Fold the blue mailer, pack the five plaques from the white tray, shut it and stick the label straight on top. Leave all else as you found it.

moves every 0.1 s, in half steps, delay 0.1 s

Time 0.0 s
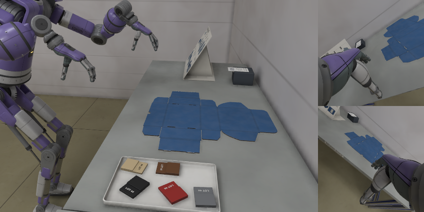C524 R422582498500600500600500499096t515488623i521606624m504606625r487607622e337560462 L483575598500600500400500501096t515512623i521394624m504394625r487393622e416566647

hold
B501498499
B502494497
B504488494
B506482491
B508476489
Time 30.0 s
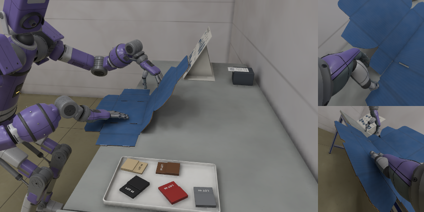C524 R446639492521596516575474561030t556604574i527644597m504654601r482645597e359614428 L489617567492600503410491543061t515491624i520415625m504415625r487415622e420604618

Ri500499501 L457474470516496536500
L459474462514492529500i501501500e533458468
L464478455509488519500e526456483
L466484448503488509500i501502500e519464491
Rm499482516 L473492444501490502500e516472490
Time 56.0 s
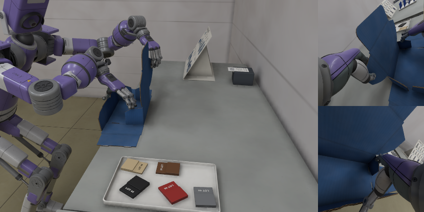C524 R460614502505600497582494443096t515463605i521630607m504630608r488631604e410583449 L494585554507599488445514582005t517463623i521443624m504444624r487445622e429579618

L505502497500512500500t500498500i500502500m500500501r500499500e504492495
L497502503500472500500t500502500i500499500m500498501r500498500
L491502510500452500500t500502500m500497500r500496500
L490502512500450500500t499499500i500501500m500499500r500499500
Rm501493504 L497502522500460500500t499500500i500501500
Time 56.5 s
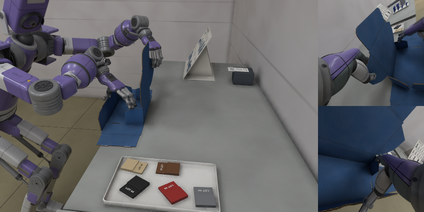C524 R460613502505600497582494443096t515464606i521630607m504631609r488631604e410583449 L493585555508599489436514576009t517465623i521441625m504442624r487443622e427579622

L503502537500472500500t499502500i500498500m500498500r500498500
L503504557t499508500i500492499m500492500r500491500
Rm501493503 L496508574500502500500t498509501i500492500m500492501r500491500
L469522574498510499500t499506501m500494501r500492500
L438534567497514497500t499502501i500498501e429516581
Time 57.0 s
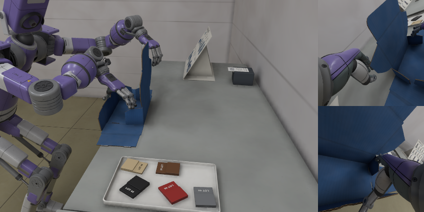C524 R460613502505600497582494443096t515464606i521630607m504630608r488631604e410583449 L492587569510599490426514565022t516472624i521435625m504435625r487435622e419581633

Rt500502501 L420540563497516497500e413510586
L415540564496516499500m500499500e401498585
L415540564496516499500
L416542562496516499500
L416542562496518499500
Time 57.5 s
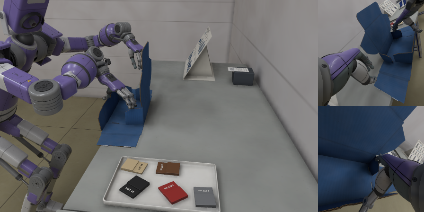C524 R460614502505600497582494443096t515463606i521630607m504630608r488631604e410583449 L470597586512598485436519575025t515473625i521433625m504433625r487432622e391578655

L417540560496518499500
Rt500502502 L416540562496516499500
L417540565496516499500e403398508
L427546561496514499500
L435554553496512499500
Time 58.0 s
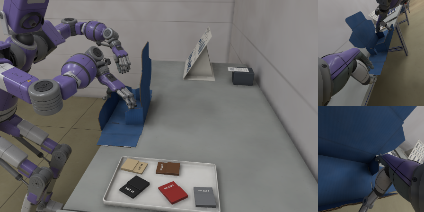C524 R460613502505600497582494443096t515464606i521630607m504630608r488631604e410583449 L447608603512597481449523583025t515473625i521433625m504433625r487432622e363553661

Rm501494504 L456570533
L481582515499504502500
L494564505
L499532502
hold
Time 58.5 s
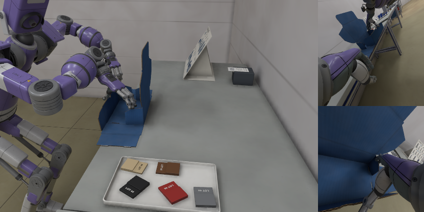C524 R460614502505600497582494443096t515464606i521630607m504631608r488631604e410583449 L439625609511597478453524585025t515473625i521433625m504433625r487432622e361555662

hold
hold
Lt503499500i500496500
Lt525488498i501477501m500489503r500496501
Lt546469486i503456495m499468504r499478502
